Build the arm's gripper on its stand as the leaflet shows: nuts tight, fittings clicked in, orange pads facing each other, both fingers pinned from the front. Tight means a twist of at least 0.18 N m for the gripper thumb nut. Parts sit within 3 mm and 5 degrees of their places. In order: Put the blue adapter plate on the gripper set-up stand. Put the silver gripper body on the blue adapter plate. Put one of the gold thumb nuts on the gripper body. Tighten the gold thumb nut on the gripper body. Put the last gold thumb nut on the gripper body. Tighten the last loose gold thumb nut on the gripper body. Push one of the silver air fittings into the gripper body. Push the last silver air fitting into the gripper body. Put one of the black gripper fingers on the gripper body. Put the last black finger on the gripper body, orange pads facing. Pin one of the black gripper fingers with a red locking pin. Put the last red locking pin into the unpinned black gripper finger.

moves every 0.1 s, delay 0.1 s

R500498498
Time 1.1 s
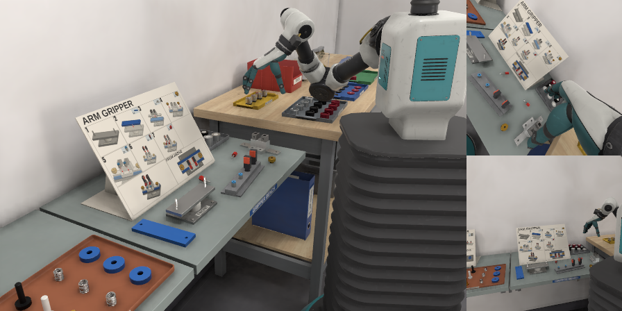C524 R523586575500600500400500507096t515488623i521606624m504606625r487607622l472604602e581592619

R501496498
R501490499e504490503
R501482499e505482502
R500474499e504476501
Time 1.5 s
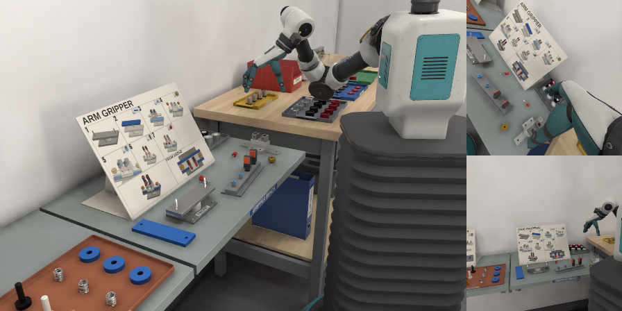C524 R523584575500600500400500507096t515488623i521606624m504606625r487607622l472604602e580591619

R501471498e501475500
R501474498e502476500
R500478498e504478501
R500480498e505479501
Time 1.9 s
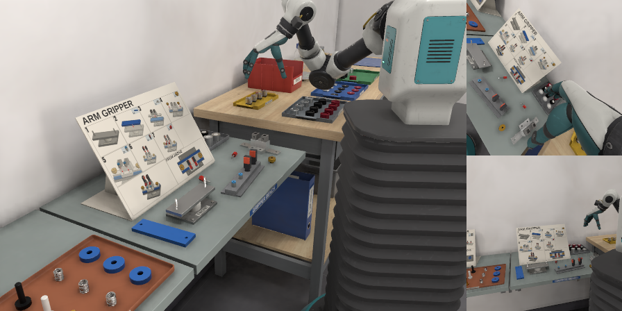C524 R523573575500600500400500507096t515488623i521606624m504606625r487607622l472604602e580581617

R500479498e505478502
R500478498e505478502
R500478498e505477502
R500481498e507478503
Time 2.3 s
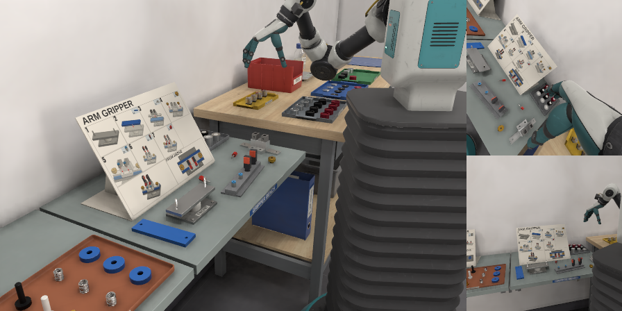C524 R523564575500600500400500507096t515488623i521606624m504606625r487607622l472604602e580573617

R500486499e509482504
R500493499e507490504
hold
hold
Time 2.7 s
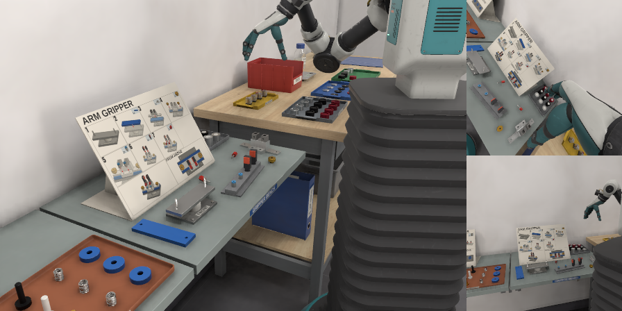C524 R523560575500600500400500507096t515488623i521606624m504606625r487607622l472604602e582566617

hold
hold
B500500501
B501503507
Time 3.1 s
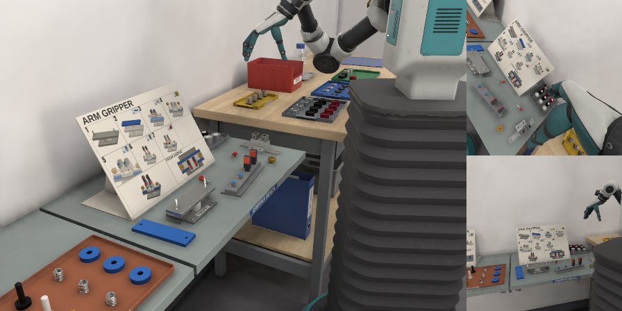C524 R523560575500600500400500507096t515488623i521606624m504606625r487607622l472604602e582566617

B503508519
B506514532
B508520545
B509525556
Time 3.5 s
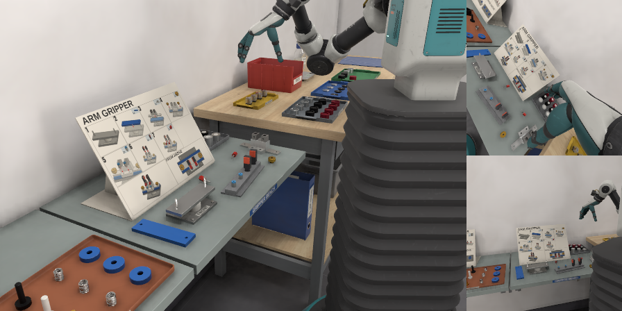C524 R518559565500600499400500500096t515488623i521606624m504606625r487607622l472604602e575567611

B510529564
B510531570
B511533575
B511533576
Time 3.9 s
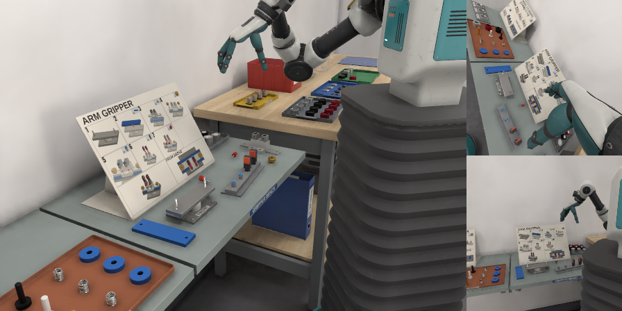C524 R504560531500600500402500480096t515488623i521606624m504606625r487607622l472604602e553567590

B511533574
B510532571
B510528563
B509525556
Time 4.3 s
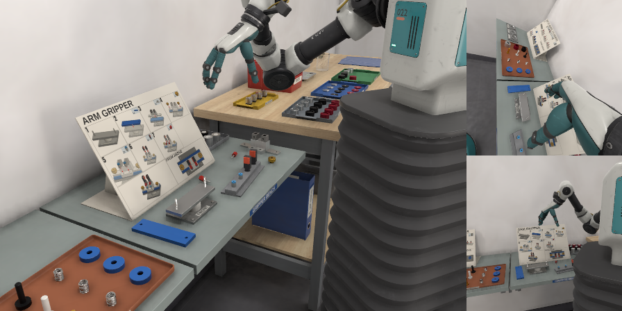C524 R498560493500600500408500460096t515488623i521606624m504606625r487607622l472604602e533566561

B507519544
B505514532
B503508519
hold
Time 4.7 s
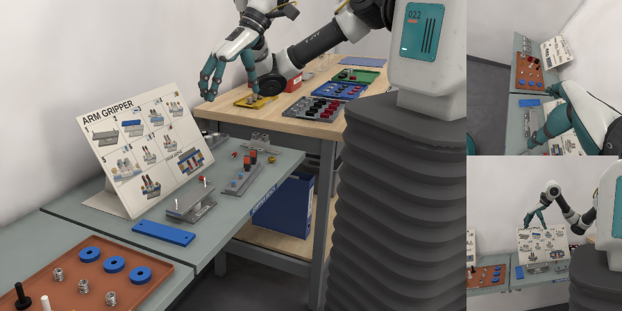C524 R498560471500600500414500449096t515488623i521606624m504606625r487607622l472604602e524566542

hold
hold
hold
hold
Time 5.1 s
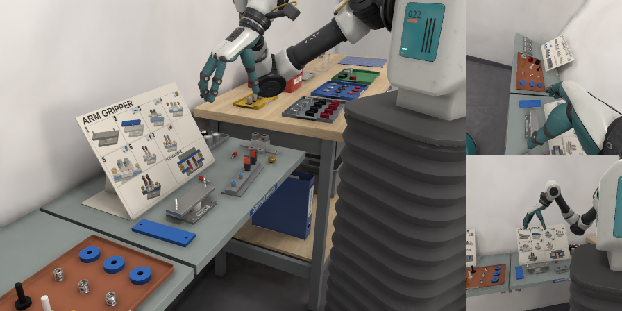C524 R498560471500600500414500448096t515488623i521606624m504606625r487607622l472604602e523566540

hold
R501499499
Ri501500500m501500500r500484501l500495502
Ri502500500r500456492l502471507
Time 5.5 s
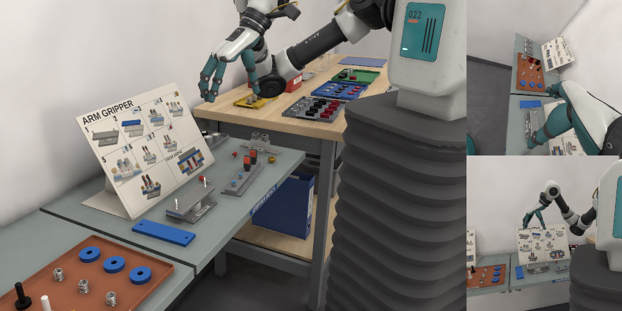C524 R499560471500600500414500448096t515488623i521606624m504606625r487606622l472604602e523566539

R501498499i502500500m502500500r502439465l506443491
Rr503455448l507443463
Rl504470455
Rl500494469
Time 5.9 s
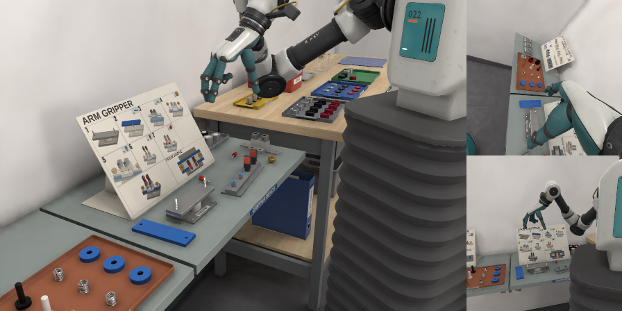C524 R499560471500600500414500449096t515488623i523605624m506606625r490540578l479539580e523566539

Rl500502489
Rr500501496l501501496
hold
R502499497499500499500r500500498
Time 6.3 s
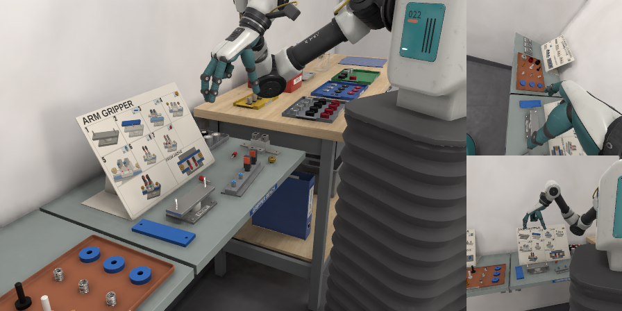C524 R499560471500600500414500448096t515488623i523606624m506606625r490540568l479539560e523566539

R503500495497501498500r500500499
R504500492495501497500
R504500490494501496500
R505501488492501494500
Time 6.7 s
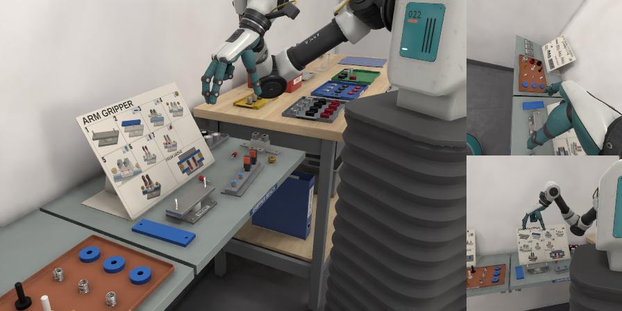C524 R499560469503600496414500449096t515488623i523606624m506606625r490540566l479539560e524567539

R506501486490502492500
R508501485489503490500
R509501483487504489500
R510500481485505487500
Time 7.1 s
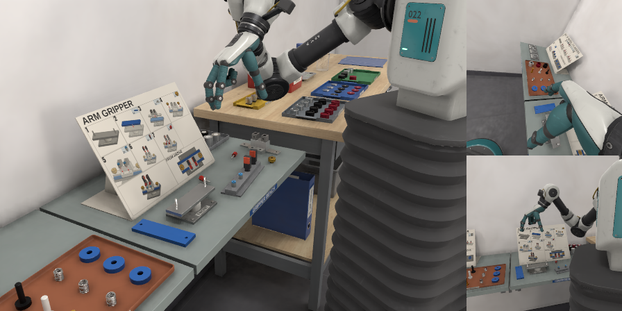C524 R503561463516597480412504452096t515488623i523606624m506606625r490540566l479539560e525568539

R510498480484506485500
R510496480483506482500
R510494479481507480500
R510491479480509477500
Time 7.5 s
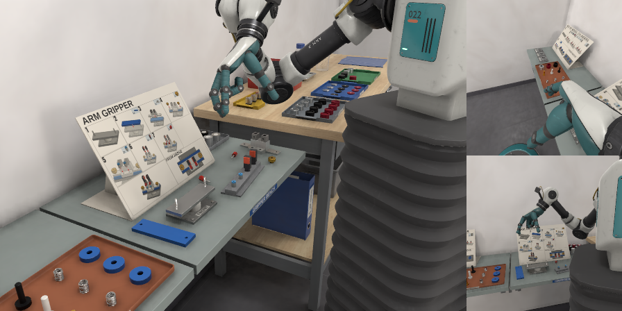C524 R507560454535583456411515457096t515488623i523606624m506606625r490540566l479539560e528571540

R509488480479510474500
R506486482479511471500
R503484484478512468500
R498482486478513466500
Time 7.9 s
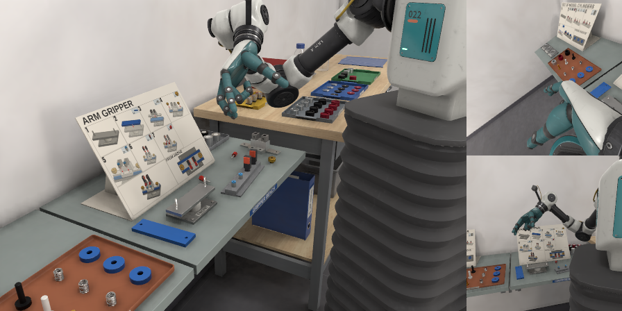C524 R511554445553547429416539463096t515488623i523606624m506606625r490540566l479539560e532574541

R493481489478514463500
R487481493478515459500
R480482497478515456500
R473484502477516453500
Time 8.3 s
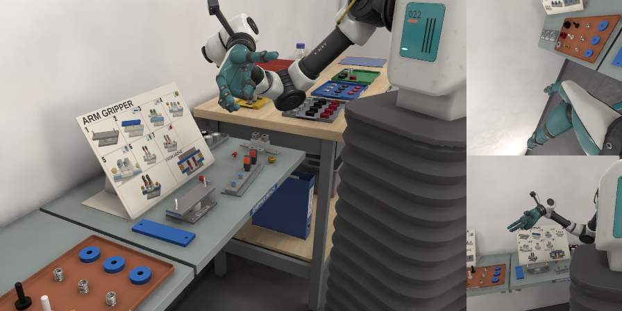C524 R506544440546491412440570461096t515488623i523606624m506606625r490540566l479539560e537578543

R466489508477517451500
R459496514477517450500
R453504520477517448500
R449513526475518446500
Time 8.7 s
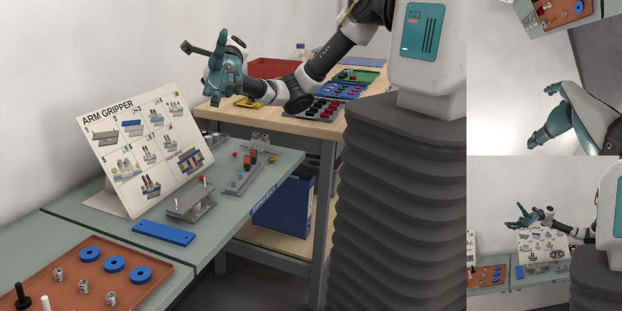C524 R488539445499444417487582445096t515488623i523606624m506606625r490540566l479539560e543581546

R448523531474518446500
R448535537474519445500
R449547543472520444500
R454558548471521446500
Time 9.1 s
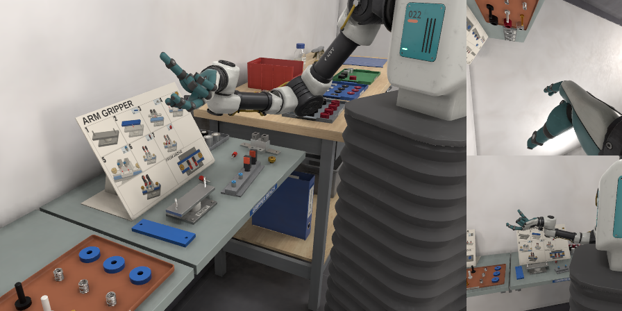C524 R466548458440444443522556421096t515488623i523606624m506606625r490540566l479539560e550583548

R461568553470523446500
R468574558469527448500
R472572561469530453500
R474557557473531462500
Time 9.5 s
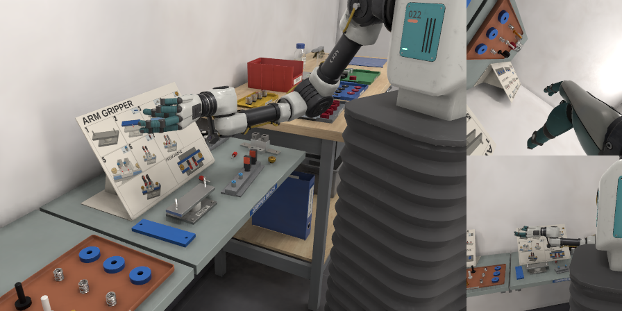C524 R445583486400504492508492401096t515488623i523606624m506606625r490540566l479539560e558585551

R475539549478529471500
R477529542482528476500
R482529536485526476500
R490532529487523475500
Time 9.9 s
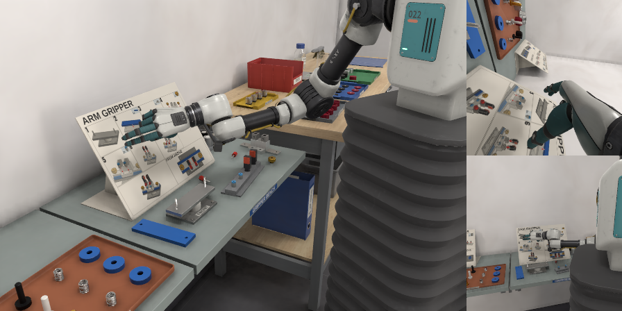C524 R435603509415548523459469414096t515488623i523606624m506606625r490540566l479539560e558586550

R498534523488520475500
R504535517488518475500
R508534509489515475500
R509527499490511476500
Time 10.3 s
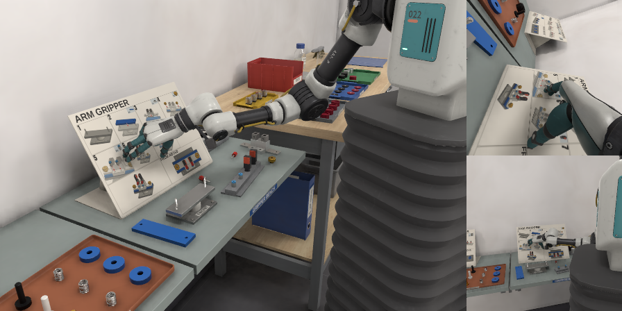C524 R435618518443576531430475433096t515488623i523606624m506607625r490540566l479539560e554586546

R507517488492506478500
R504508478493500479500
R502500470494495481500
R503494466494492484500
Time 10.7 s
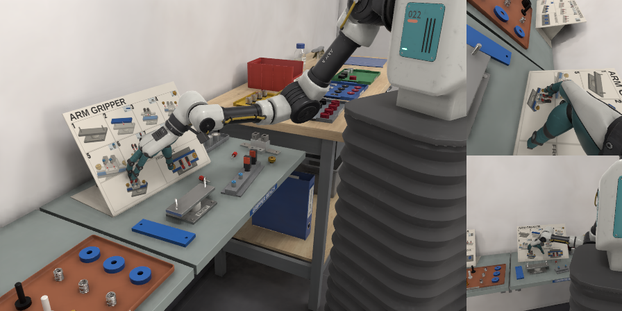C524 R439628513478595523419495442096t515488623i523606624m506606625r490540566l479539560e547586539

R505491464493490485500
R507488465493488487500
R508485466493487489500
R508483466493487490500
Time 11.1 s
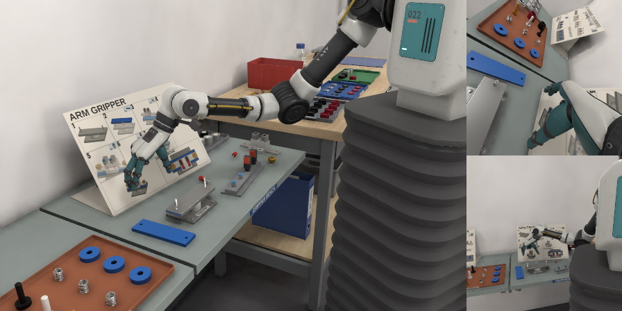C524 R442625497495599512429505430096t515488623i523606624m506606625r490540566l479539560e538583531

R507483468493487492500
R505484469494487495500
R504486470495488498500
R502488472497490501500
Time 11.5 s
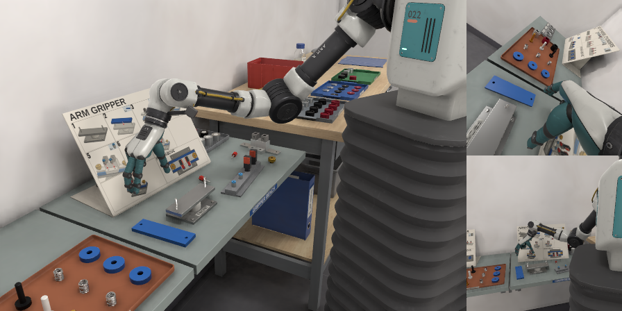C524 R445619483504600503444505417096t515488623i523606624m506606625r490540566l479539560e531580523

R500490476498492502500
R500492480498494502500
R500494485499496502500
R500495490499497502500
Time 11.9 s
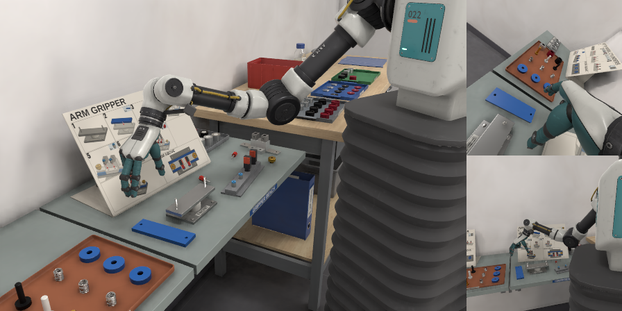C524 R445616474502600500454501411096t515488623i523606624m506606625r490540566l479539560e529579516

R501496494
hold
hold
hold
hold
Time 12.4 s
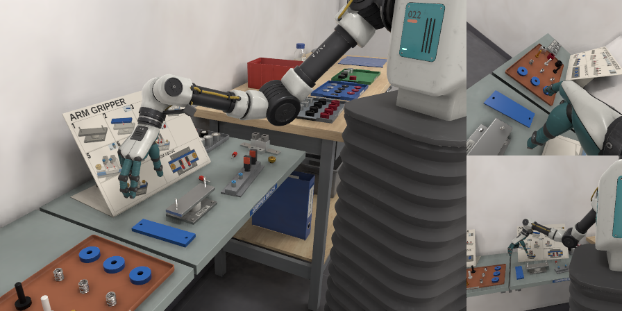C524 R444615472500600500456500410096t515488623i523606624m506606625r490540566l479539560e529578515

hold
R502497499
hold
R502497500
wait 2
R502513495t500505501i500492501m500494500
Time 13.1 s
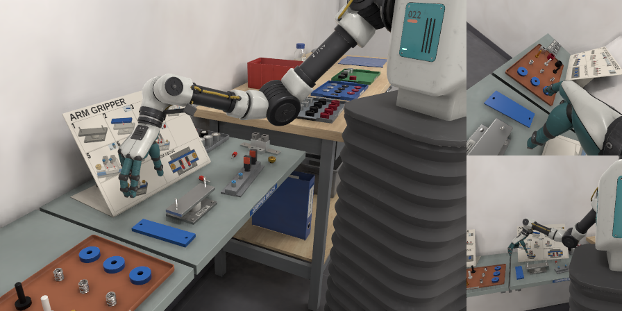C524 R444615472500600500456500410096t515488623i523606624m506606625r490540566l479539560e529579515

R503527491t500512501i500485501m500488500
R503533492500499500500t500512501i500486500m500488500
R502530497t500513500i501490500m500488500
R502518499t500505500m500495500
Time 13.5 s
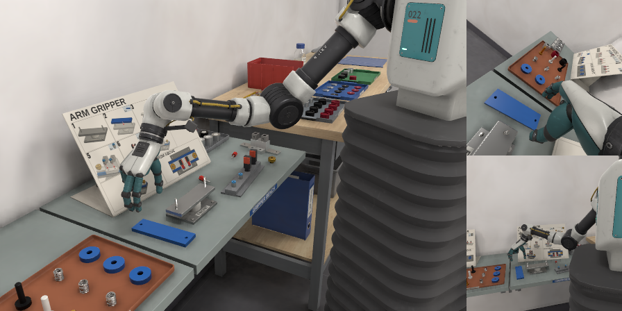C524 R445626469501600500456500410077t515500624i523590625m506594625r490540566l479539560e530580512

R502505500t500505500i500497500m500495500
Rt500504500m500498500
Rt500514500i499494500m500494500r500500498l500500498
R501500499t500505500i500498500m500497500r500500499l500500499
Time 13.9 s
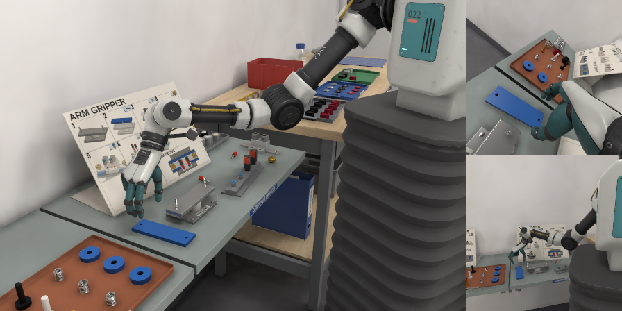C524 R445630469500600500456500410064t515508624i524585625m506588625r490540566l479539560e530580511

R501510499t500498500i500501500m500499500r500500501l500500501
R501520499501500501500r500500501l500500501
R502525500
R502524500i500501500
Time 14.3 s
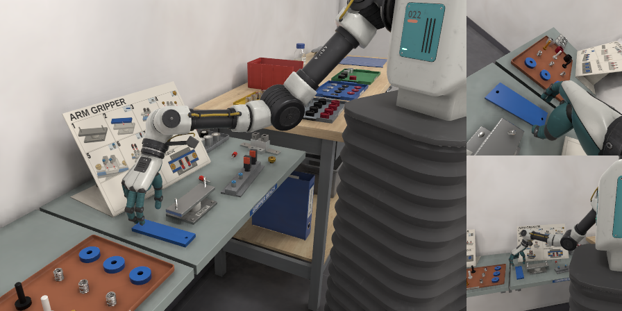C524 R445636469500600500456500410061t515509625i523585625m506585625r490540566l479539560e530580510

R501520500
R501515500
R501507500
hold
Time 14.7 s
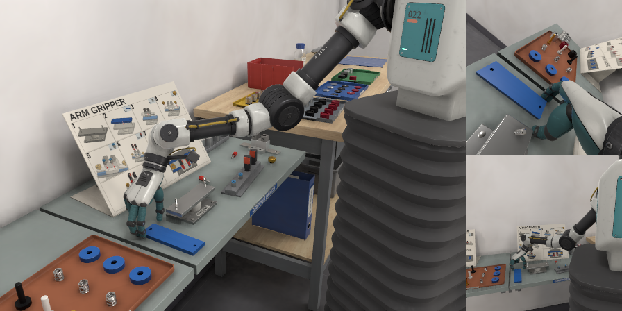C524 R445644469500600500456500410062t515508624i524586625m506586625r490540566l479539559e530579507

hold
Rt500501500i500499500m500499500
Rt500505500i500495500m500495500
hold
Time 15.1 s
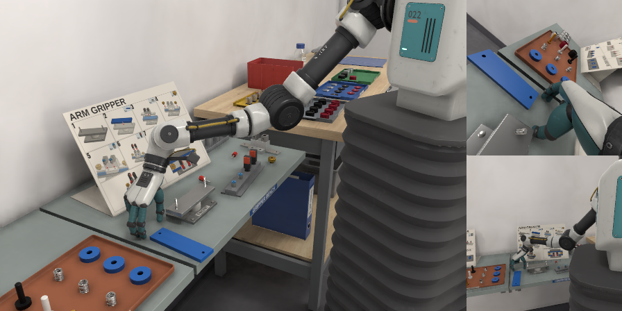C524 R445645469499600500456500410061t515509624i523585625m506585625r490540566l479539559e530579507

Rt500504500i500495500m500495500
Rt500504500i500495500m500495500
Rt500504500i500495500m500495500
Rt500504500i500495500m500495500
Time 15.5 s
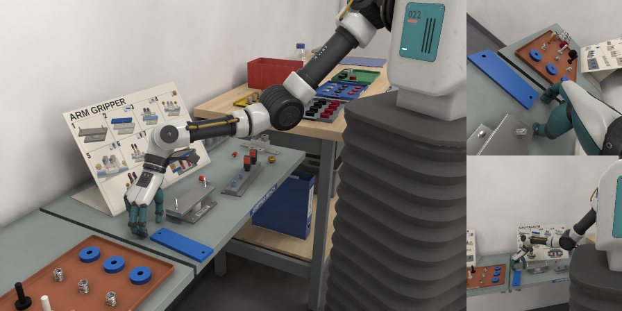C524 R445645469499600500456500410048t515515625i523578625m506578625r490540566l479539559e530579507

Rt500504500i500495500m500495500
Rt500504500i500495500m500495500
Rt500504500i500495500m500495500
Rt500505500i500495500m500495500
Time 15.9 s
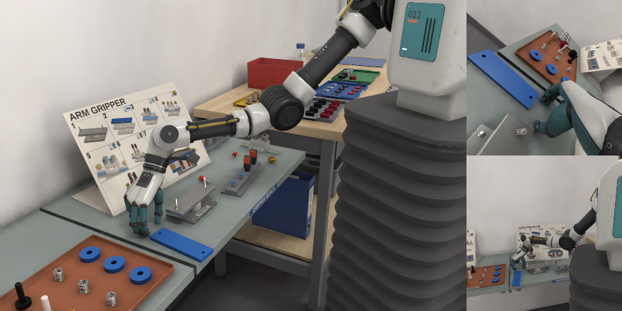C524 R445645469499600500456500410037t515519625i523572625m506571625r490540566l479539559e530579507

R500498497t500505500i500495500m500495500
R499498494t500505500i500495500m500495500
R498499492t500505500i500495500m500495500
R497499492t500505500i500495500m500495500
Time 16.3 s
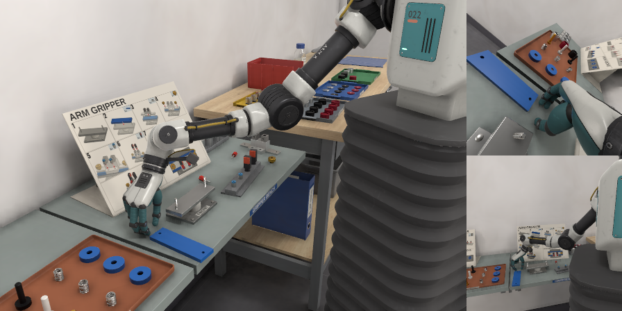C524 R444645468500600500456500410026t515524625i523565625m506565625r490540566l479539559e529579506

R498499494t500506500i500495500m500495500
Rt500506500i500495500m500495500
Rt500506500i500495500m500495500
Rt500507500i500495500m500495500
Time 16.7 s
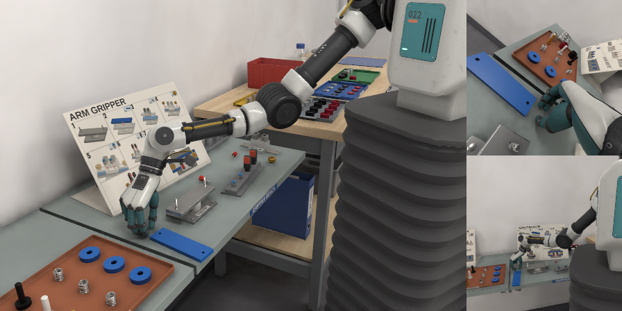C524 R443644466500600501456500410014t516530625i524559626m506559625r490540566l479539559e527577503

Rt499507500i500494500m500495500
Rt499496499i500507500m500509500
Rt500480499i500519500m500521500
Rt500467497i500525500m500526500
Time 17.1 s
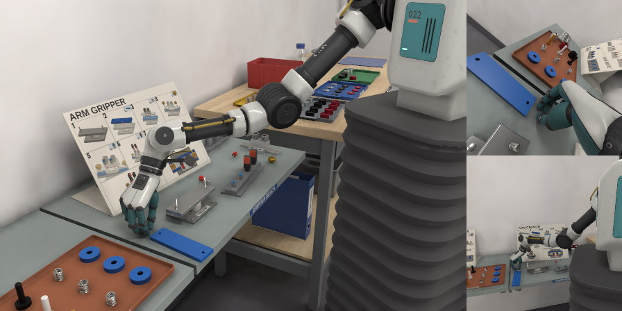C524 R443644466499600500456500410013t515532625i524559626m506560626r490540566l479539559e527577503

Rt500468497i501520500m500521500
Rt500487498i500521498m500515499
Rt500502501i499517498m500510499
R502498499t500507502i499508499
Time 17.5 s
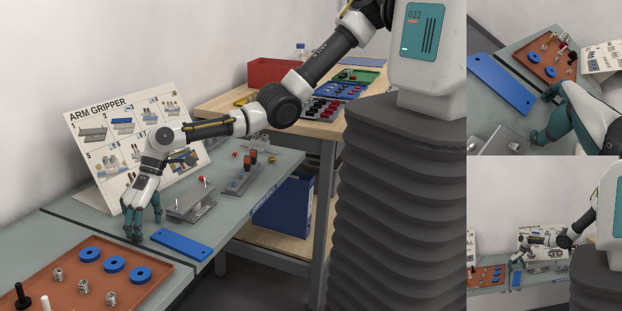C524 R443645466499600500456500410071t515501623i524587625m506586625r490540566l479539559e527577503

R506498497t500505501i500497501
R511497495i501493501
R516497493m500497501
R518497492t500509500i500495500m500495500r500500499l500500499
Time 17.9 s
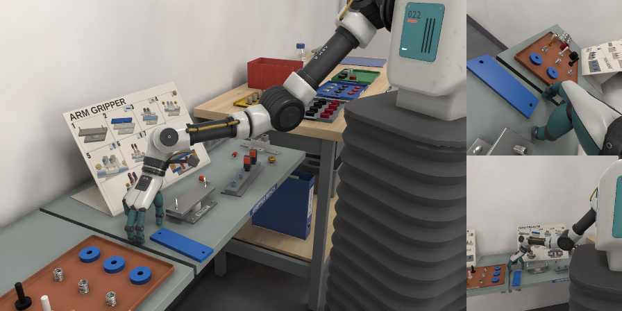C524 R446645465499600500456500410066t515507624i524587625m506590625r490540566l479539559e530579504

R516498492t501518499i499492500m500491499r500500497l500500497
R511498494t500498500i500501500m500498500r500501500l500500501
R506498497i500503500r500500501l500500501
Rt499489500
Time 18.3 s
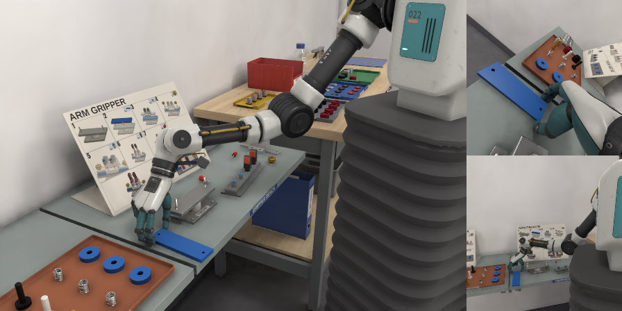C524 R451644462499600500456500410055t515514624i524584625m506584625r490540565l479539559e536584505

Rt500496500
Rt500499500
R502496499
R505487497500501500500
R510479493500503500500
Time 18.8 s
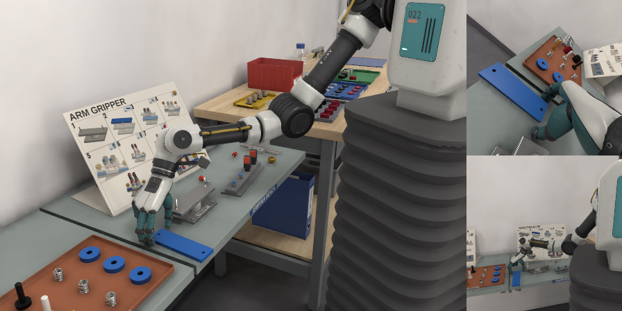C524 R452644462499600500456500410063t515507624i524585625m506585625r490540566l478539559e536584505

R521482486500505500500
R531489480500506500500
R532494480500506500500
R525496483500506499500
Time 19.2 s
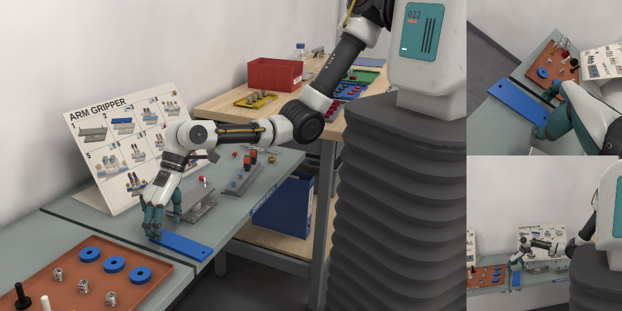C524 R458638458499600500452500412063t515507624i524585625m506585625r490540566l478539559e545589504

R514498490
hold
hold
hold
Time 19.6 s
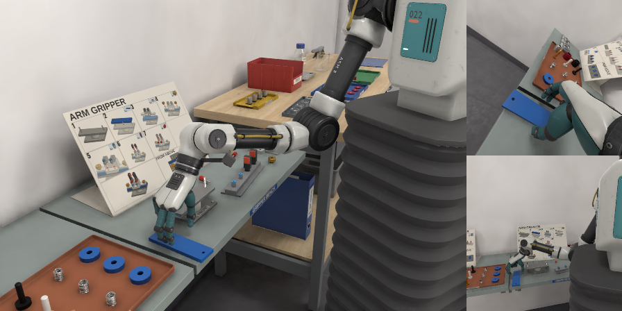C524 R466637452500600500446500416063t515507624i524585625m506585625r490540566l478539559e551592501

hold
R502499499
R501507498500500501500
R501515498
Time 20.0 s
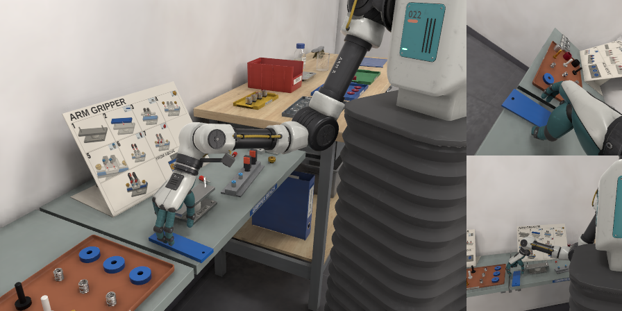C524 R466637452500600500446500416063t515507624i524585625m506585625r490540566l478539559e551592501

R501516499
R500512499
R500506500
R501501500
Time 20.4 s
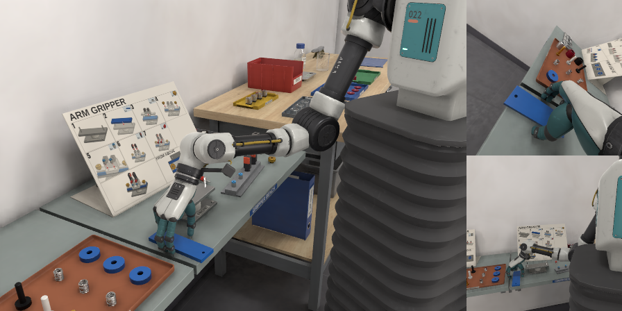C524 R466644452500600500446500416063t515507624i524585625m506585625r490540566l478539559e551592501

hold
hold
Rt500506500i500494500m500495500
hold
Rt500505500i500495500m500495500
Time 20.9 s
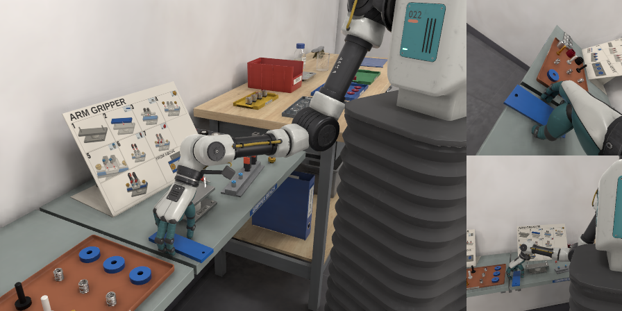C524 R466644452500600500446500416057t515510624i524582625m506583625r490540566l478539559e551592501

Rt500504500i500495500m500495500
Rt500504500i500495500m500495500
Rt500504500i500495500m500495500
Rt500504500i500501500m500495500
